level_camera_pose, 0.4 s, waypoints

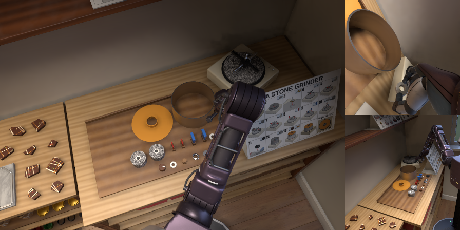R 153 1000 579, 37 92 11, -29 0 96, 14, tips 14 20 91, 15 55 92, 5 38 54, -8 35 49, -18 34 44. Base. Camera 1156, -6 88 47, 100 7 0
R538750395537592511471500596014t500500500i500500500m500500500r500500500l500500500 B500500500

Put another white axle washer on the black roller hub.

R540745405557580519457510590000t501503498i501493498m500500499
